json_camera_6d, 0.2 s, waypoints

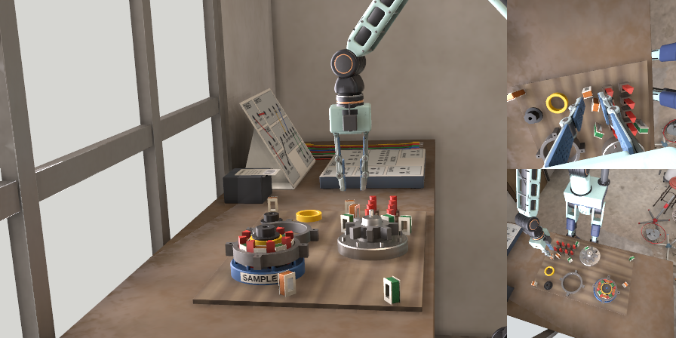R 237 29 1759, 6 98 20, 98 -3 -17, 34. Base. Camera 495, -6 -98 -20
{"arm": {"position": [0.237, 0.029, 1.759], "rotation": [0.161, -0.203, 0.966, 0.985, -0.028, -0.170], "gripper": 0.034}, "base": [0.000, 0.000, 0.000]}

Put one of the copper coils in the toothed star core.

{"arm": {"position": [0.232, 0.036, 1.779], "rotation": [0.086, -0.206, 0.975, 0.995, -0.041, -0.096], "gripper": 0.034}, "base": [0.000, 0.000, 0.000]}
